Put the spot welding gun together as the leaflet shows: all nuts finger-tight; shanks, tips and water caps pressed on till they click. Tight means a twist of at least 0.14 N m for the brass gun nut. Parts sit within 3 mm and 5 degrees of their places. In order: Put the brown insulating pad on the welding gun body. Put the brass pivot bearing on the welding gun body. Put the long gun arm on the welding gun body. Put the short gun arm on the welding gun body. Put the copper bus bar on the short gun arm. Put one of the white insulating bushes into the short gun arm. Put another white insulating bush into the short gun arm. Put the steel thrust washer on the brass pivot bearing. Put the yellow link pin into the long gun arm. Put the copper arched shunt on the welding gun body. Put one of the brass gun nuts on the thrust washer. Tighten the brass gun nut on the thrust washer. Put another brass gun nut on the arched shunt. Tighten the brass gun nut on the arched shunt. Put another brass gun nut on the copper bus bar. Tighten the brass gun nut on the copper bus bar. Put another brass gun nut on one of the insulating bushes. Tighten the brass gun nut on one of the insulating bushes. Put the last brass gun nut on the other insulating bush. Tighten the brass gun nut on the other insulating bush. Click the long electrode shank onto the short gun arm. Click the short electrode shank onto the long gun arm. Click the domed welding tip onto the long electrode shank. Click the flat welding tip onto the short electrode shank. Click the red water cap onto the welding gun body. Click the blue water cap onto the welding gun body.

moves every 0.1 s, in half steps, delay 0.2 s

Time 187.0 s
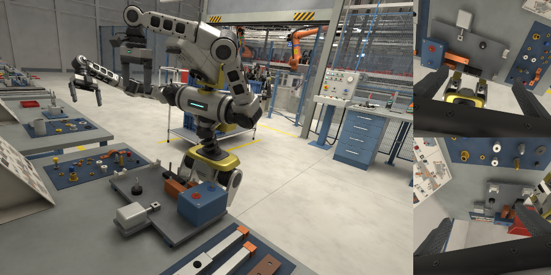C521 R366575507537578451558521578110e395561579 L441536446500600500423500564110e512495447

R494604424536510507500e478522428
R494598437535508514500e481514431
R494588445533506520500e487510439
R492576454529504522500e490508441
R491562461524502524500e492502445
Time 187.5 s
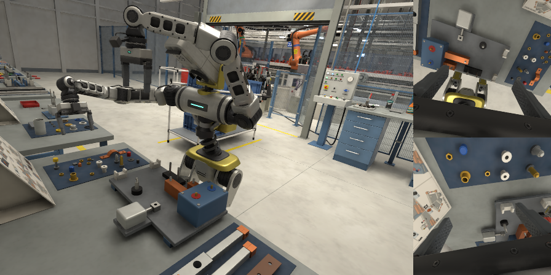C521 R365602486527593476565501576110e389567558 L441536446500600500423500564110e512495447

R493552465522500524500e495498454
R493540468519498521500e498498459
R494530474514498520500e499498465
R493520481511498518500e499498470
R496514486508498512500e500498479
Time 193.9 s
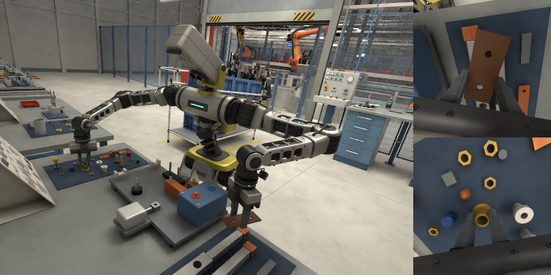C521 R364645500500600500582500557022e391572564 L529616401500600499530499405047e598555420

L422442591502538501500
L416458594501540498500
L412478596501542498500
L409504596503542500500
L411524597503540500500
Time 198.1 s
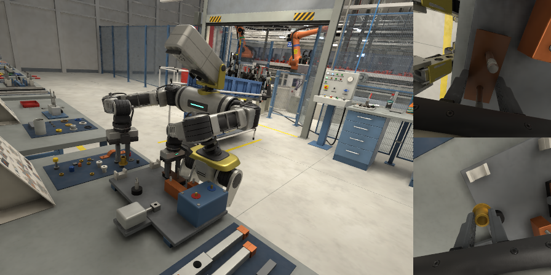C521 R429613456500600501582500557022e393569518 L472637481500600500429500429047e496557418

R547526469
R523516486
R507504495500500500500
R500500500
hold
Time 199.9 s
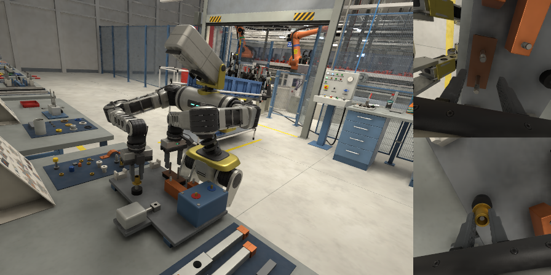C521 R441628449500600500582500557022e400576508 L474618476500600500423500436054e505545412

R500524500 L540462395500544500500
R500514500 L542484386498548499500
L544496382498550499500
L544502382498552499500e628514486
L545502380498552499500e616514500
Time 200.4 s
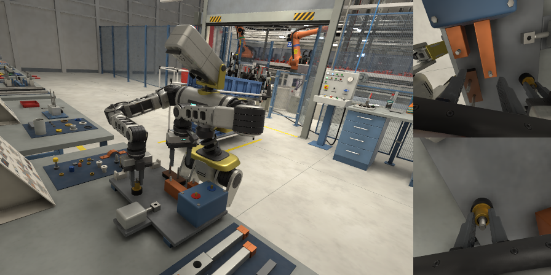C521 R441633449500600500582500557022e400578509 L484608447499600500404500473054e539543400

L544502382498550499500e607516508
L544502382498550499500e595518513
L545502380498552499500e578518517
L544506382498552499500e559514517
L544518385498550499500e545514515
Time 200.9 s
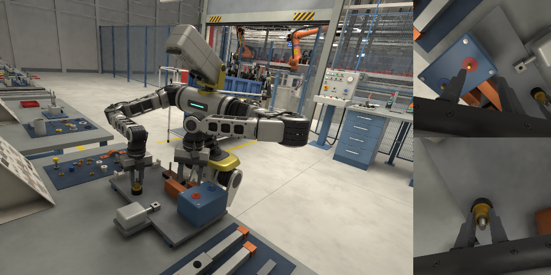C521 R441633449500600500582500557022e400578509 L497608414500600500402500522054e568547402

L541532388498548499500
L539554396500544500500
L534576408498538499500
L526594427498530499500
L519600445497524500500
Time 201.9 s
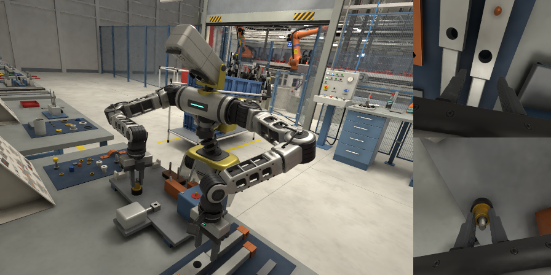C521 R441633449500600500582500557022e400578509 L511638376501600500430500571054e572558403

L500500500
R500500500
hold
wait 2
R500500500500500500513 L500520500
R500496500 L502538501
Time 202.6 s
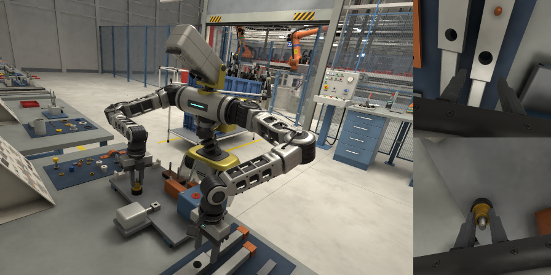C521 R441633449500600500582500557022e400578509 L511639376500600500430500571054e573559404

R500476500 L502544501
R497454503 L500540500500500500460
R484440518 L500524500500500500460
R467436538 L500508500500500500460
R450430555 L500504500500500500490
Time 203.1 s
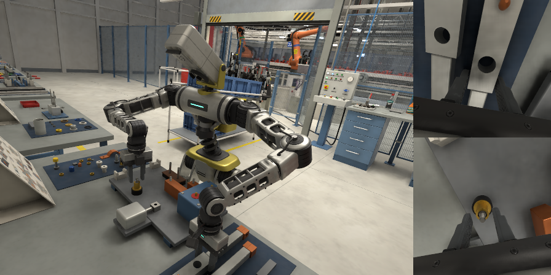C521 R439624451500600500582500557035e398574510 L511648376500600500430500571040e570562403

R438426568 L500504500500500500490
R432434576 L500504500500500500490
R427446582
R423464589
R420480593
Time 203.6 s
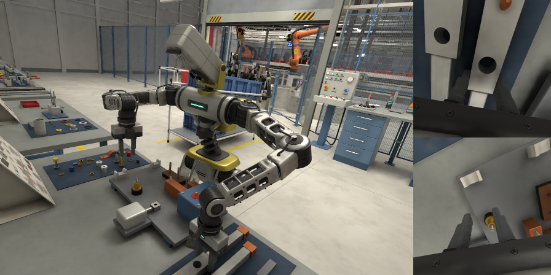C521 R423606470500600500582500557035e388565532 L511648376500600500430500571040e570562403

R418492593
R418498593
R419500594
R418500593
R418500593
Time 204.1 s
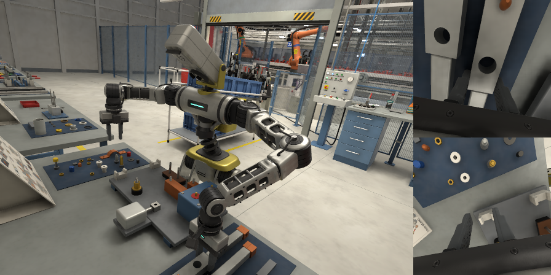C521 R400603497500600500582500557035e390560567 L511648376500600500430500571040e570562403

R418500593
R418500593
R422504588
R440526570
R460548547
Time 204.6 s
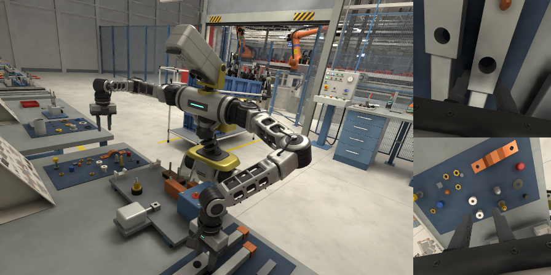C521 R378603523500600500582500557035e402554590 L511648376500600500430500571040e570562403

R479556521
R495550506
R501530498
R501510498
hold
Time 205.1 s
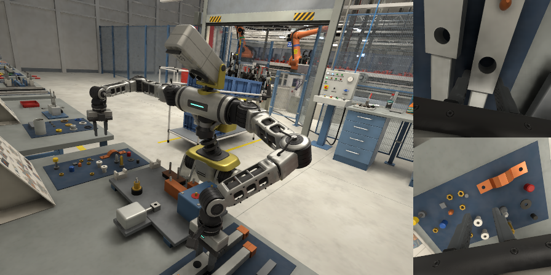C521 R372615529500600500582500557035e405553593 L511648376500600500430500571040e570562403

hold
L499476502
L496446502500498500500
L488414505499496502500
L480390514499492502500
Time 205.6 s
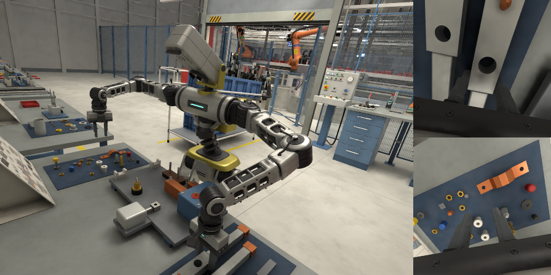C521 R372615529500600501582500557035e405553593 L511644376501600501429500571040e572560403

L472378523499486502500
L463376534499480502500e497458500
L446392554499472502500
L430412569499462502500
L418446583500454500500
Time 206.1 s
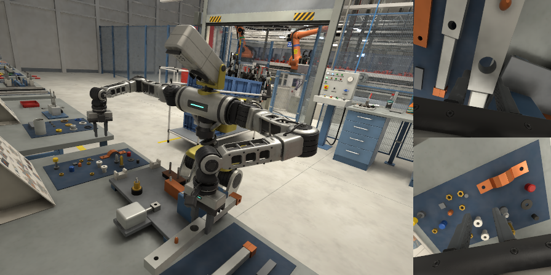C521 R372615529500600500582500557035e405553593 L502615385500600500418500557040e572551403

L410474589500452500500
L408488595500452500500e410482486
L408490595500450500500e400486491
L408492595499450502500e393488498
L407494596500450503500e391488507
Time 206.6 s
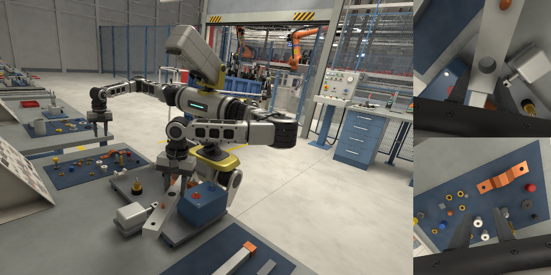C521 R372615529500600500582500557035e405553593 L479608409501600500401501511040e549547399

L407494596502450501500e388486517
L406492594502448501500
L406496594499448502500
L409504593500450503500
L414524587500454503500
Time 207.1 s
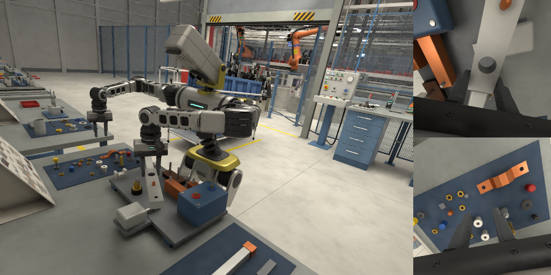C521 R372615529500600501582500557035e405553593 L453609435501600499409501459040e518545405

L422542578502460501500
L442546558502470501500
L464536535499480502500
L484516515
L495500503
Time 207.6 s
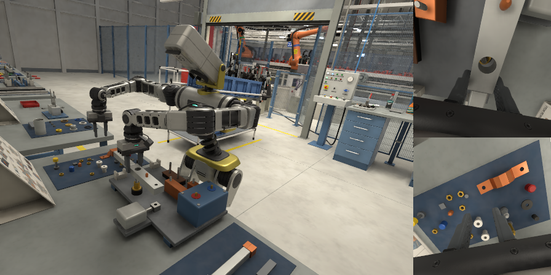C521 R372615529500600500582500557035e405553593 L436620454501600500428501430040e497551418

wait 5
L502492501
hold
hold
L500492500
hold
L500498500499498502500
L502506501495498506500
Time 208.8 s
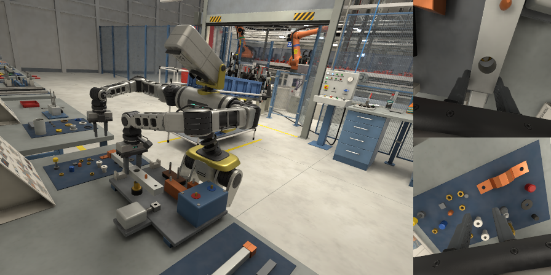C521 R372615529500600500582500557035e405553593 L435621454500600500429500430040e496552419

L505516504493500508500
L505522504493502508500
L503520503495500506500
L502512501496500502500
L500504500
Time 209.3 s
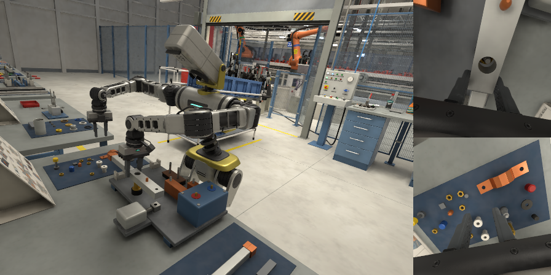C521 R372615529500600500582500557035e405553593 L436626455495600495429493430040e497553418

hold
L498498499
L497498495
L497498495503500500500
L497498497505500497500
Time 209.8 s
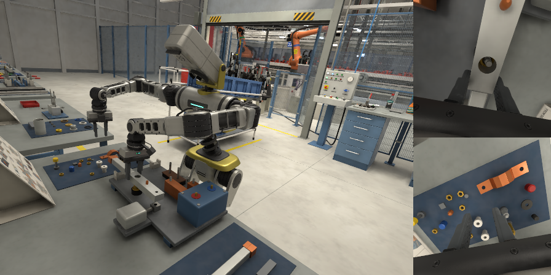C521 R372615529500600500582500557035e405553593 L435628454495600494429492430040e496554419

L498494499505500494500
L500494500507500492500
L500494503507500495500
hold
L502492501
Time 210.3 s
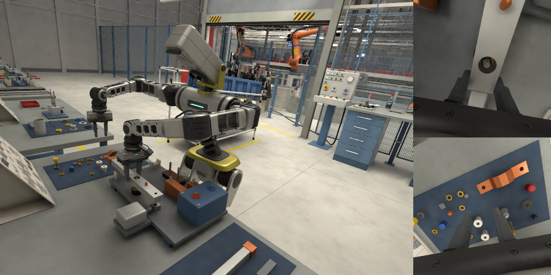C521 R372615529500600500582500557035e405553593 L435629454500600500429500430040e496556419

hold
hold
L500500500
L500508500498500499500
L502514501
L500512500
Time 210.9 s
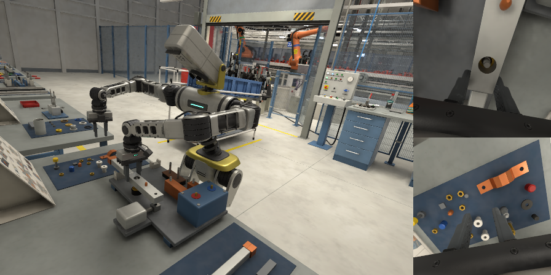C521 R372615529500600500582500557035e405553593 L435630454500600500429500430040e495557419

L500508500
L500510500500500500512
hold
L502502501
hold
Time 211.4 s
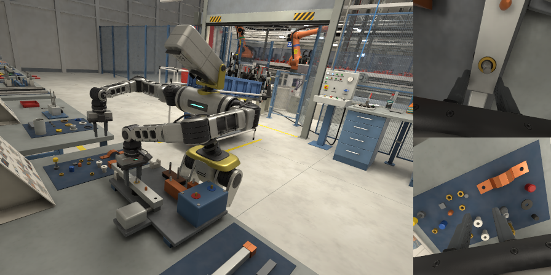C521 R372615529500600500582500557035e405553593 L435634454500600500429500430052e495559419

L503498500
L503476500
L501450498
L509440489500506500500
L526444472500514500490e533458473
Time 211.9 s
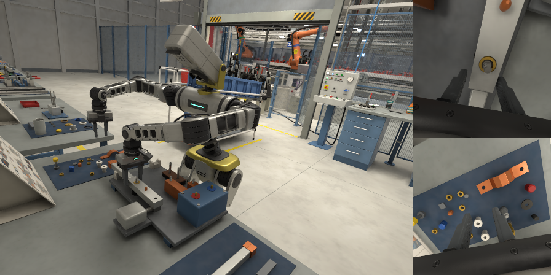C521 R372615529500600500582500557035e405553593 L435628454500600500429500430052e496556419

L553464445500526500500
L578486422500538500500
L588496410501546498500
L591498407501548498500
L591502407500548500500
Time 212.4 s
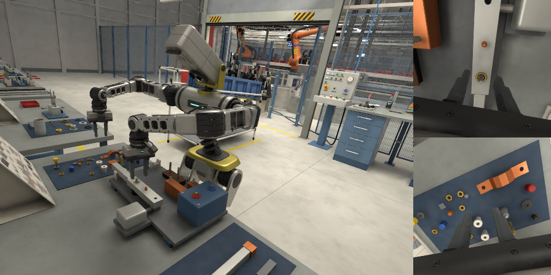C521 R372615529500600500582500557035e405553593 L451620438500600500412500453042e515549406

L592504405500548500500
L594508406500548497500
L592512408500548497500e607500492
L590518408498546499500e599500501
L588524407500546500500
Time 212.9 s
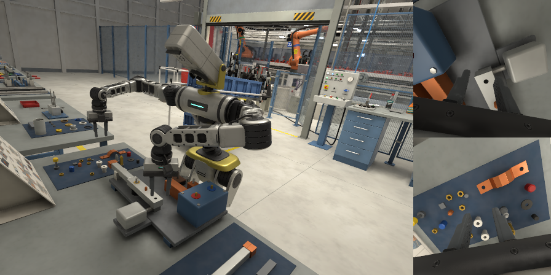C521 R372615529500600500582500557035e405553593 L475621414500600500400500492042e546550399

L590528408500548500500
L590532408498548499500
L588536410498546499500
L585536410500546500500e548508515
L587536411500546500500
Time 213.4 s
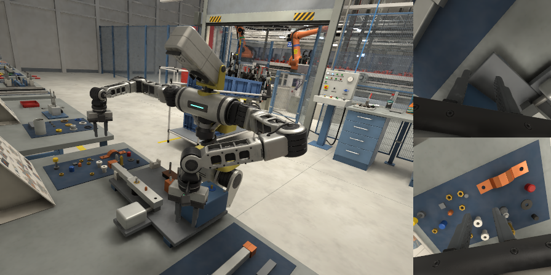C521 R372615529500600500582500557035e405554593 L499629388500600500407500536042e569554402

L582534417498544499500
L565528434498534499500
L545518454498524499500
L522510477497514500500
hold
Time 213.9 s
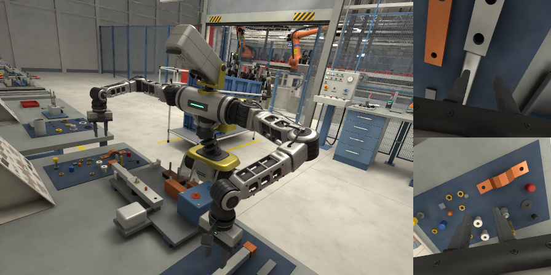C521 R372615529500600500582500557035e405553593 L520638367500600501426500568042e576557405

L498500499500500500500
L498498499
hold
L499502502
L499520502
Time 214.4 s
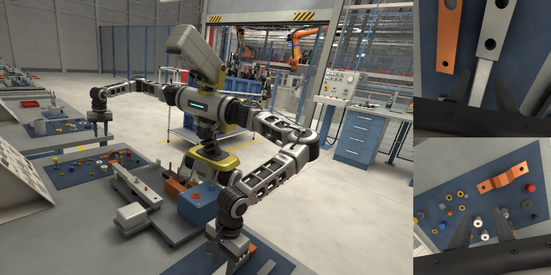C521 R372615529500600500582500557035e405553593 L522638365500600500429500571042e576557405

L499538502
L500544500
L500538500
L500522500
hold
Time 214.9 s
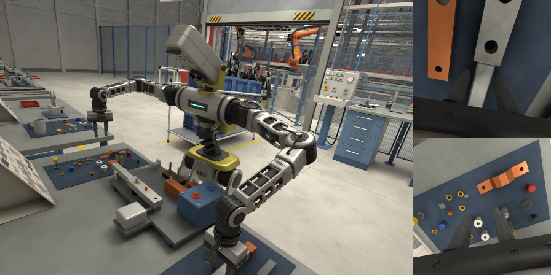C521 R372615529500600500582500557035e405553593 L522648365500600500429500571042e573560404

hold
L500500500500500500460
L500500500500500500460
L500500500500500500460
hold
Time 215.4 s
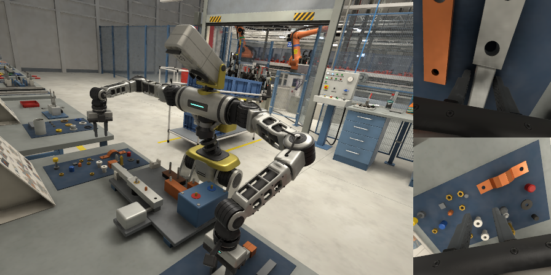C521 R372615529500600500582500557035e405553593 L522648365500600500429500571028e573561404

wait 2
L499474504
L496446507500498500500
L486420520500492500500
L477406539500486500500
Re500500500 L469400558499480502500e522468511
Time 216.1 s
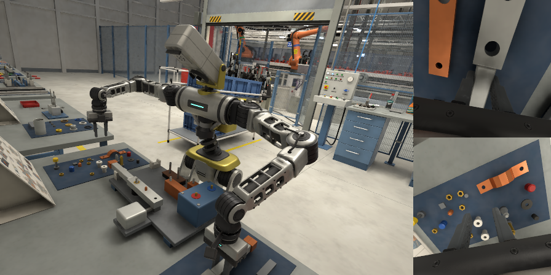C521 R372615529500600500582500557035e405553593 L521639367501600500427500568028e576558405

L463400574500474500500e516468509
L458400583500472500500e505472504
L457402584500472500500e497476500
L453412591500470500500e485472495
L450426602502466501500
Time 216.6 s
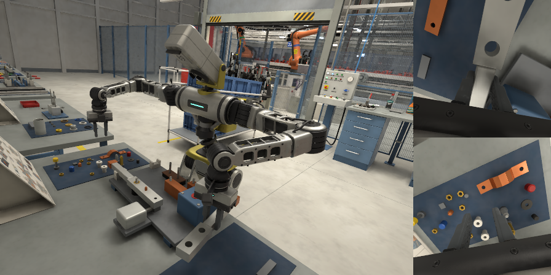C521 R372615529500600500582500557035e405553593 L511613387500600499413501548028e580550407

L446442609502464501500
L445458613500464500500
L442474616501462498500
L440486619503460500500e411466481
L440494622502460501500e398462486
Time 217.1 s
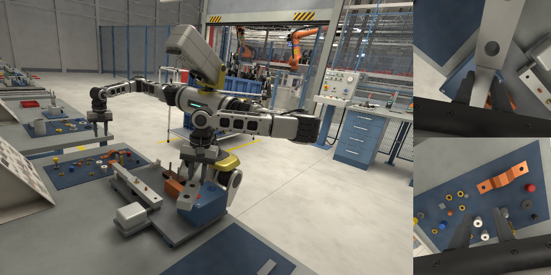C521 R372615529500600500582500557035e405553593 L497600417501600499401501514028e567543403

L441496621502460501500e385464496
L441498621502460501500e374468505
L440504622502462501500e367470517
L441512621502462501500e361478533
L441522618502460501500e362488547
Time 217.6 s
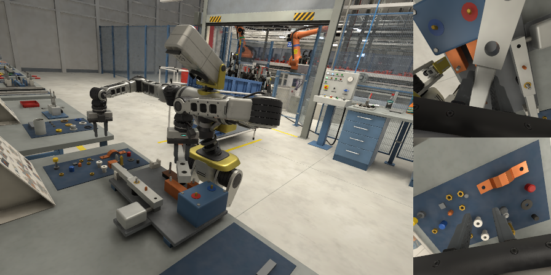C521 R372615529500600500582500557035e405553593 L481600450501600499403500475028e534533403

L442532616504462501500e367500560
L443540615504464501500e376512567
L447546610502464501500e385518578
L451548603502466501500e401524581
L461540582502474501500e429524568
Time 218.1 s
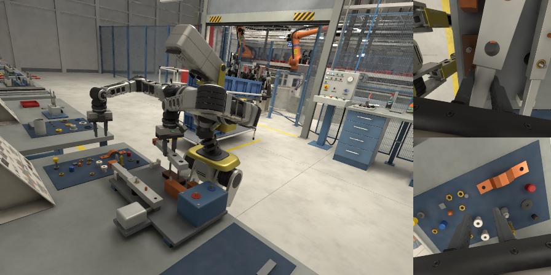C521 R372615529500600500582500557035e405553593 L466611480501600499419500441028e498534421

L473528559502482501500e454520547
L484510531503490503500e478510526
Le496504505
L499496502
hold
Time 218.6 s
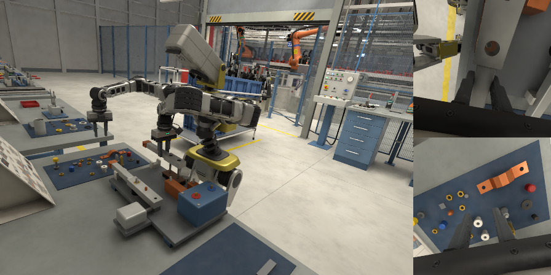C521 R372615529500600500582500557035e405553593 L460618493500600500429500430028e487538432

hold
hold
L500496503
hold
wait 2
L500502500
